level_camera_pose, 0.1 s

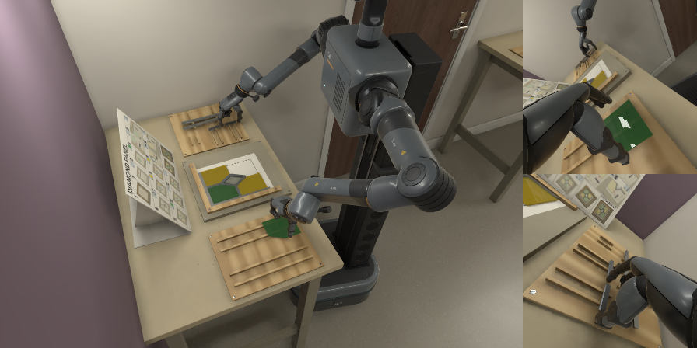R -138 1039 1289, -1 100 0, -96 -1 -26, 41, tips 17 7 124, 27 86 125, 6 44 75, -13 40 67. L 74 1009 731, -10 99 -1, 38 3 -93, 94, tips 16 9 123, 28 -100 126, 6 -103 125, -13 -40 66. Base. Camera 1061, 0 73 68, 100 0 0
R465760572499600500404499474041t500500500i500500500m500500500r500500500 L518752433490599499538503407094t500500500i500500500m500500500r500500500 B500500500

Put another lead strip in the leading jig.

R465760572499600500404499474035t500504500i500496500 Lt500500501i500497499r500500499
